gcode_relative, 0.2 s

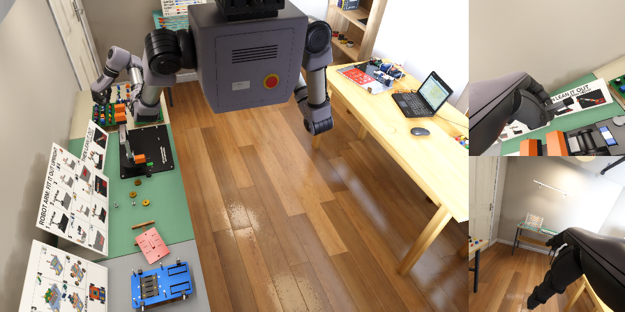R 473 -277 1246, 43 27 -86, 90 -22 38, 96, tips 15 -12 123, 26 105 124, 5 106 125, -16 106 122, -40 102 103. L 492 496 1132, -1 -1 -100, 19 -98 1, 5, tips 15 -37 123, 21 -58 125, 5 -56 124, -12 -42 56, -28 -39 51. Base. Camera -835 262 1947, 70 -19 -69, -27 -96 0

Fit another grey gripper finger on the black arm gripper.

T2 G91 G1 X40.1 Y-27.4 Z0.4 A0.2 B0.0 C-1.2 S0.0
